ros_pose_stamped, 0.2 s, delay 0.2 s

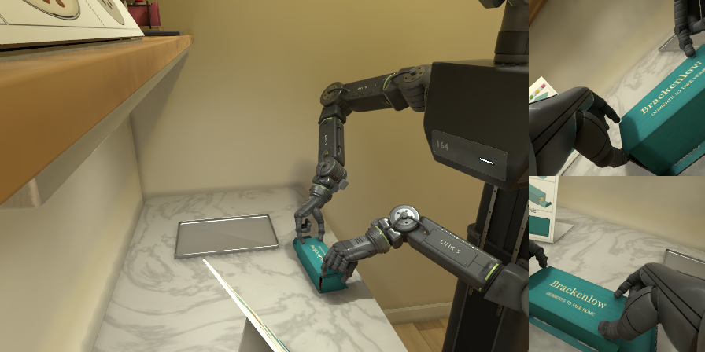R 379 -199 884, 4 50 -86, 100 -7 0, 24, tips 13 14 105, 12 65 105, 5 37 62, -8 34 55, -18 33 50. L 393 -54 875, 41 -5 -91, -90 12 -42, 23, tips 4 -14 104, 12 -63 105, 5 -37 62, -8 -34 55, -18 -33 50. Base. Camera 769 563 1408, -30 -88 -37, -94 33 -2
right_pose: {position: {x: 0.3793, y: -0.1991, z: 0.8838}, orientation: {x: -0.705, y: -0.659, z: -0.192, w: 0.178}}
right_gripper: {position: 0.0237}
right_thumb: {thumb_x: 0.0130, thumb_y: 0.0144, thumb_z: 0.1046}
right_index: {index_x: 0.0123, index_y: 0.0645, index_z: 0.1052}
right_middle: {middle_x: 0.0053, middle_y: 0.0369, middle_z: 0.0620}
right_ring: {ring_x: -0.0083, ring_y: 0.0340, ring_z: 0.0552}
right_little: {little_x: -0.0183, little_y: 0.0333, little_z: 0.0496}
left_pose: {position: {x: 0.3925, y: -0.0539, z: 0.8748}, orientation: {x: -0.642, y: 0.736, z: -0.157, w: 0.143}}
left_gripper: {position: 0.0230}
left_thumb: {thumb_x: 0.0043, thumb_y: -0.0139, thumb_z: 0.1036}
left_index: {index_x: 0.0124, index_y: -0.0625, index_z: 0.1052}
left_middle: {middle_x: 0.0055, middle_y: -0.0366, middle_z: 0.0622}
left_ring: {ring_x: -0.0082, ring_y: -0.0338, ring_z: 0.0552}
left_little: {little_x: -0.0182, little_y: -0.0329, little_z: 0.0499}
base: {forward: 0.0000, left: 0.0000, turn_left: 0.000}

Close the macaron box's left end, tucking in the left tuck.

right_pose: {position: {x: 0.3786, y: -0.1983, z: 0.8720}, orientation: {x: -0.707, y: -0.659, z: -0.189, w: 0.177}}
right_gripper: {position: 0.0313}
right_thumb: {thumb_x: 0.0060, thumb_y: 0.0084, thumb_z: 0.1036}
right_index: {index_x: 0.0109, index_y: 0.0678, index_z: 0.1057}
right_middle: {middle_x: 0.0052, middle_y: 0.0369, middle_z: 0.0621}
right_ring: {ring_x: -0.0083, ring_y: 0.0340, ring_z: 0.0553}
right_little: {little_x: -0.0181, little_y: 0.0333, little_z: 0.0497}
left_pose: {position: {x: 0.3949, y: -0.0392, z: 0.8748}, orientation: {x: -0.644, y: 0.734, z: -0.160, w: 0.147}}
left_gripper: {position: 0.0174}
left_thumb: {thumb_x: 0.0224, thumb_y: -0.0199, thumb_z: 0.1044}
left_index: {index_x: 0.0123, index_y: -0.0626, index_z: 0.1052}
left_middle: {middle_x: 0.0054, middle_y: -0.0366, middle_z: 0.0631}
left_ring: {ring_x: -0.0077, ring_y: -0.0339, ring_z: 0.0554}
left_little: {little_x: -0.0179, little_y: -0.0322, little_z: 0.0500}
base: {forward: 0.0000, left: -0.0001, turn_left: 0.000}
